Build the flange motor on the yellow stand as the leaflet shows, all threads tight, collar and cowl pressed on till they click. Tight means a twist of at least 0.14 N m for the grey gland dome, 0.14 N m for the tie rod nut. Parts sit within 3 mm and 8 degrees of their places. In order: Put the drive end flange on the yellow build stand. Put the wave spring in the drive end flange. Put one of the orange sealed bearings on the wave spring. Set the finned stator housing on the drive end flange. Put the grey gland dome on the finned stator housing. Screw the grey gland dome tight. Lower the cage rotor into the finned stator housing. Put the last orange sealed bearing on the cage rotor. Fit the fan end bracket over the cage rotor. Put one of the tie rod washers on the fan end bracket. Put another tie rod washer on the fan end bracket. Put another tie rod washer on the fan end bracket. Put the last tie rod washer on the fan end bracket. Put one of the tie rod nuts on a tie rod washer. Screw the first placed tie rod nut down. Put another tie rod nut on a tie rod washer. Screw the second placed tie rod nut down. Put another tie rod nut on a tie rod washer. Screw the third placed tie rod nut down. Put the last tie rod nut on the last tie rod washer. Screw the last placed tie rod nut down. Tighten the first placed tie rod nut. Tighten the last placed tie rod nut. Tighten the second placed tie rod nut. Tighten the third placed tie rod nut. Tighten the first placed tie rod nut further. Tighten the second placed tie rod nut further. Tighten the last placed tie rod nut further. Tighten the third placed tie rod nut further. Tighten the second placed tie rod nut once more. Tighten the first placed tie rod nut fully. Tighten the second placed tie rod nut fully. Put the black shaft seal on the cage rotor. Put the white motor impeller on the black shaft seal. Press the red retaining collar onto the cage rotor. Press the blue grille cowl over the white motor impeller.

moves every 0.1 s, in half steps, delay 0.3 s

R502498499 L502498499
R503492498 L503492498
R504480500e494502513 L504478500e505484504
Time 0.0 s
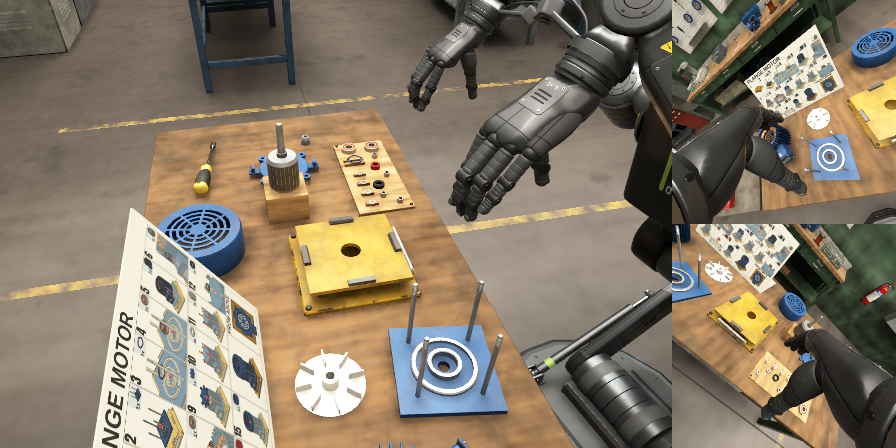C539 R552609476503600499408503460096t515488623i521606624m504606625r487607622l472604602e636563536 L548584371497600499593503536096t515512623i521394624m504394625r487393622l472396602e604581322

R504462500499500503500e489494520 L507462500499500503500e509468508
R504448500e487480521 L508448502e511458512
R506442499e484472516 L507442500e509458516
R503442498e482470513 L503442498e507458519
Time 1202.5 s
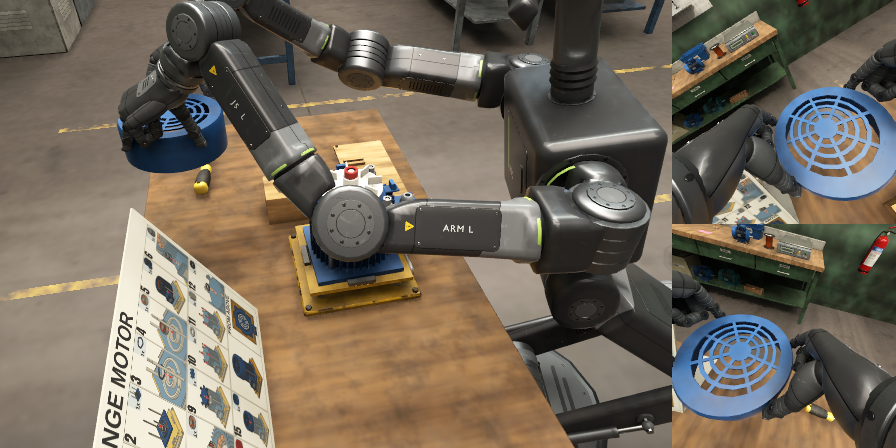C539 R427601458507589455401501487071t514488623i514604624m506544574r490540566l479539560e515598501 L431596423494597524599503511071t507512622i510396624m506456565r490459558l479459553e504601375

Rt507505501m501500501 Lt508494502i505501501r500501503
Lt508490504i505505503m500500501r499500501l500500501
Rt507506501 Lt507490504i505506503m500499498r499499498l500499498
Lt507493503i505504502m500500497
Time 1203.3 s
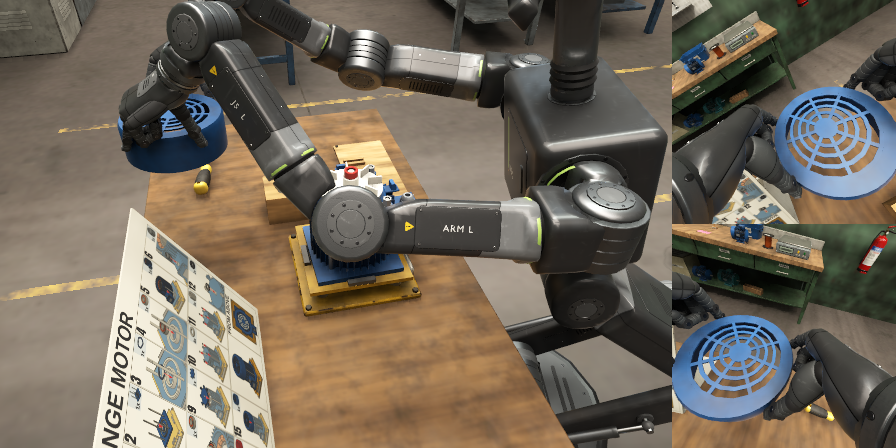C539 R427601458507589455401501488071t512488622i515604624m507544574r490540566l479539560e515598501 L431596423494597524599503511072t508513622i511395623m506456567r490459559l478459554e504602375

Ri505487503 Lt508493503i505502501l501500499
Rt507507502 Lt508494503i505500501m500500501r500500501
Lt507495503m500501502r500501502l500500502
Li505500501m500501503r500501503l500501503
Lt507493503i504503502
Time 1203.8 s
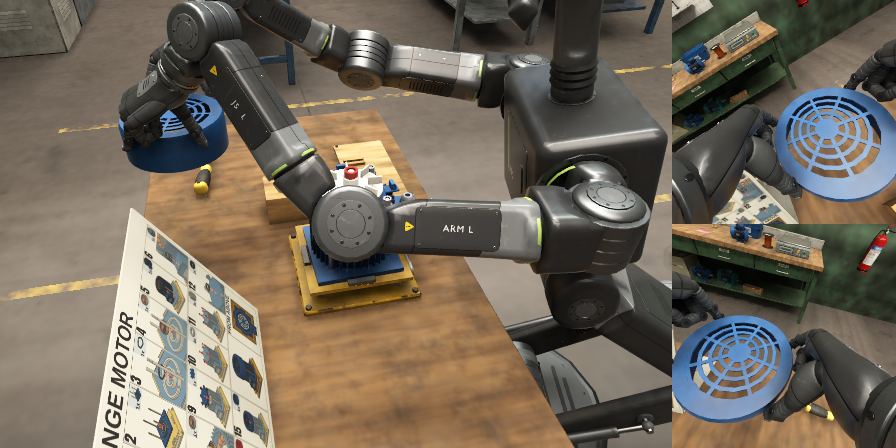C539 R427601458507589455401501488071t512487622i515603624m506543574r490540566l479539560e515598501 L431596423494597524599503512073t508514622i511397624m506455565r490458558l479459552e504602375

Lt507493503i504505502r500500501l501500500
Lt507494503i504504502r500500499
Lt508495502i504502501
Rm500501500 Lt508496502i504501501m500500501r500500501l500500501
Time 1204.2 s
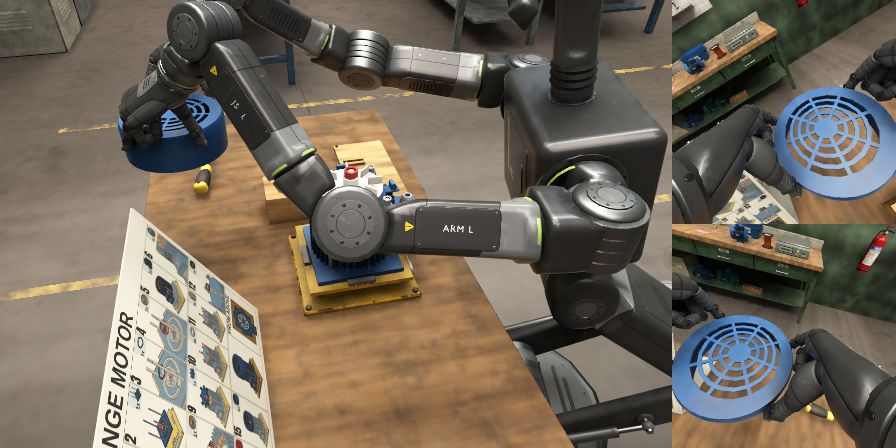C539 R427601458507589455401501488071t512487622i515603624m506543574r490540566l479539560e515598501 L431596423494597524599503511072t508512622i511395623m506456568r490459561l478460555e504602375

Lt508495502i504504502m500500502
Rt507506501 Lt508492503i505505502m501500500r500500501
Lt508494503i505503502m500500499r500500499l500500499
Lt508496502i504502501r500500499
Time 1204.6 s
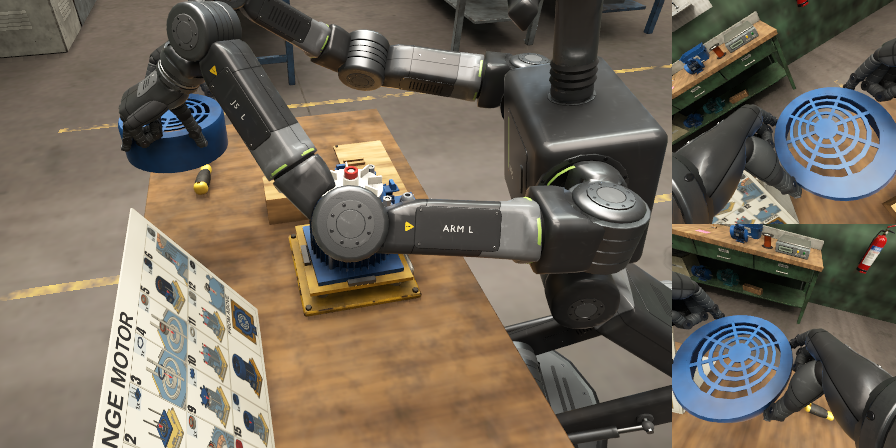C539 R427601458507589455401501488071t512487622i515603624m506544574r490540566l479539560e515598501 L431596423494597524599503511071t507512622i511396624m506457569r490459561l479460555e504602375

Rt507506502 Lt508497502i504500501m500500501l501500500
Ri505486504 Lt508497502r500500501l501500501
Lt508498502i504500501m500500502r500500502l501501502
Rm500499501 Lm500500502r500501502
Rt508507502 Lt508495503i504504502m500500502r500501502l500500502
Lt508489504i504510503m500500501l500500501
Ri506487503 Lt508485505i504512504m500500497r500499498l500499498
Lt508483505i504513504r500500497
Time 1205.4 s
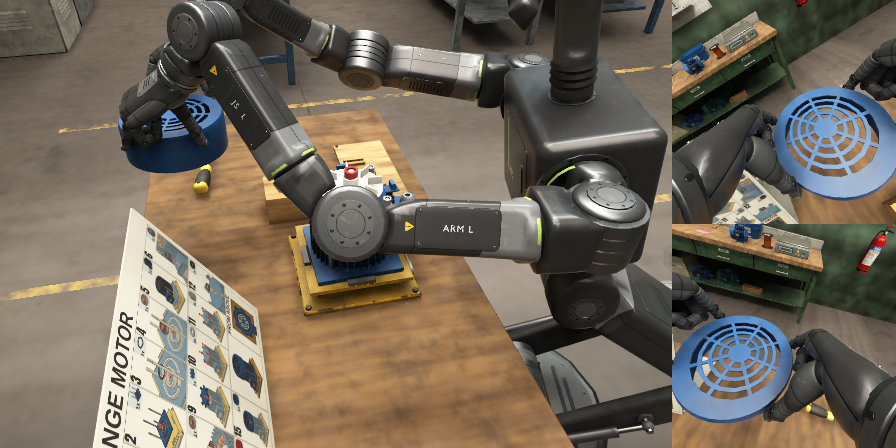C539 R427601458507589455401501488071t512487622i515603625m506543574r490540566l479539560e515598501 L431596423494597524599503511073t507513622i511394623m506457570r490459562l479461556e504602375

Lt508485505i504509503m500500497r500500497
Lt508488504i504506502m500500497r500500497l500499498
Lt508491504i504504502m500500497l500499498
Rm500500501 Lt508492504i504503502m500499498r500499498
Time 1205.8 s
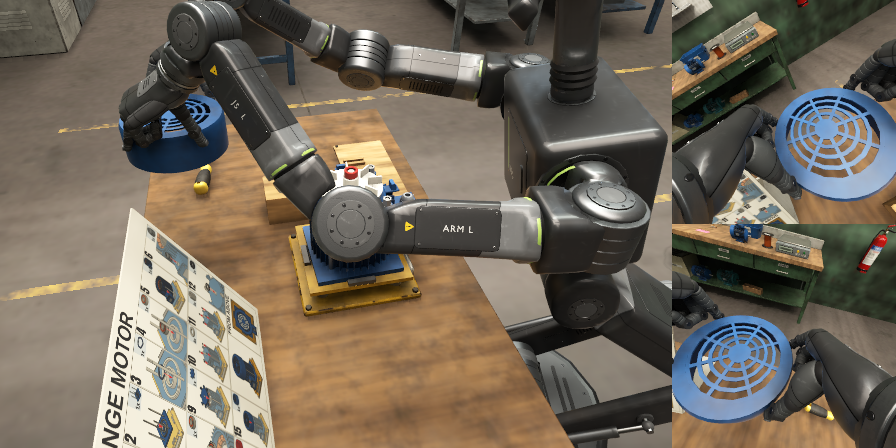C539 R427602458507589455401502488071t512487622i515602625m506543574r490540566l479539560e515598501 L431596423494597524599503511071t507513622i511397624m506457568r490459561l479460555e504602375

hold
Li504502501m500500501r500499500
Rm500501500 Lt509492503r500500501l501501501
Lt509489504i504506502
Lt508488504i504508503m500499499r499499499l500500499
Lt508490504i504506503m500499498
